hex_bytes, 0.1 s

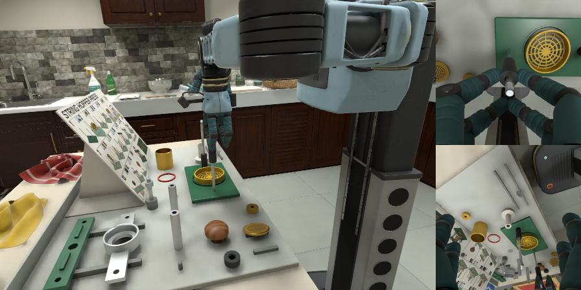R -30 125 974, -8 97 -25, 95 0 -30, 112, tips 18 -66 131, 19 66 131, -19 66 131, -19 -66 131. L -8 213 607, 0 100 0, -22 0 98, 14, tips 18 16 131, 19 -15 131, -19 -7 128, -19 6 127. Base. Camera 377, -1 34 94, 100 4 0

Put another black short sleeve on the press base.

80080080080080080000080080080080080080080080080080080080080080081E800800800FEE800800800800800800800800800800800800800800800
